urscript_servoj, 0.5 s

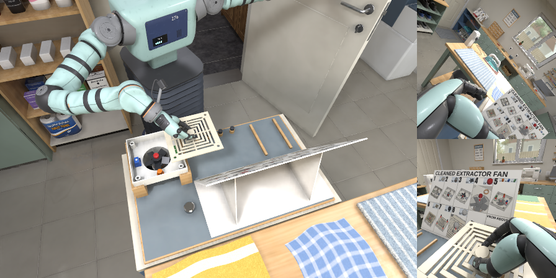R joints 50 70 -32 116 76 -59 101, 557 -183 1022, 16 69 -71, 97 -23 0, 9, tips 12 25 104, 13 56 105, 6 37 53. L joints 19 84 36 93 -88 83 -121, 468 415 1278, 31 -95 -10, -86 -32 40, 81, tips 13 10 103, 18 -89 104, 3 -89 105. Torso joints 220. Base. Camera 984 -410 1630, -49 34 -80, 58 82 -1
servoj([0.8762, 1.2246, -0.5511, 2.0213, 1.3338, -1.0268, 1.7642]) # right
rq_move(226) # right
set_thumb([0.012, 0.025, 0.104]) # right
set_index([0.013, 0.056, 0.105]) # right
set_middle([0.006, 0.037, 0.053]) # right
servoj([0.3384, 1.4653, 0.6245, 1.6214, -1.5300, 1.4513, -2.1116]) # left
rq_move(0) # left
set_thumb([0.013, 0.010, 0.103]) # left
set_index([0.018, -0.089, 0.104]) # left
set_middle([0.003, -0.089, 0.105]) # left
set_torso([0.220])
set_base([0.000, 0.000, 0.0000])

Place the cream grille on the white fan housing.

servoj([0.5278, 1.5419, -0.3602, 1.9897, 1.6551, -0.6911, 1.3029]) # right
rq_move(255) # right
set_thumb([0.015, 0.040, 0.100]) # right
set_index([0.015, 0.042, 0.100]) # right
servoj([0.3406, 1.4666, 0.6199, 1.6200, -1.5296, 1.4497, -2.1116]) # left
set_base([0.000, 0.000, 0.0001])
